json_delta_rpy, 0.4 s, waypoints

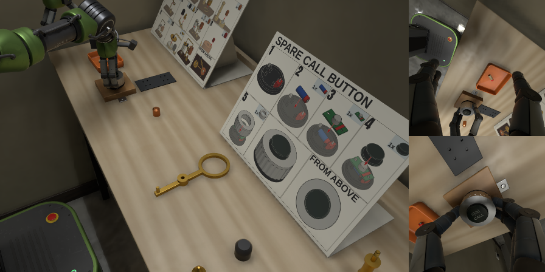R 475 36 44, -1 1 -100, -50 -87 0, 50, tips 0 -34 145, 12 33 146, -12 33 146. L 416 249 117, 0 0 -100, 94 35 0, 126, tips 0 75 145, 12 -74 147, -12 -74 147. Base. Camera 202 -907 683, 39 62 -68, 84 -54 0

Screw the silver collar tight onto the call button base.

{"right": {"position": {"x": 1.1, "y": 1.7, "z": 0.0}, "rotation": {"roll": -0.5, "pitch": -0.5, "yaw": -7.6}, "grip": 0.28, "thumb": {"thumb_x": 0.0, "thumb_y": 22.3, "thumb_z": -5.9}, "index": {"index_x": 0.0, "index_y": -19.5, "index_z": -4.6}, "middle": {"middle_x": 0.0, "middle_y": -19.6, "middle_z": -4.7}}, "left": {"position": {"x": 0.9, "y": -0.1, "z": 0.3}, "grip": 0.99, "thumb": {"thumb_x": 0.0, "thumb_y": -0.9, "thumb_z": 0.1}, "index": {"index_x": 0.0, "index_y": 0.6, "index_z": 0.1}, "middle": {"middle_x": 0.0, "middle_y": 0.3, "middle_z": 0.2}}, "base": {"forward": 0.6, "left": 0.3, "turn_left": 0.0}}
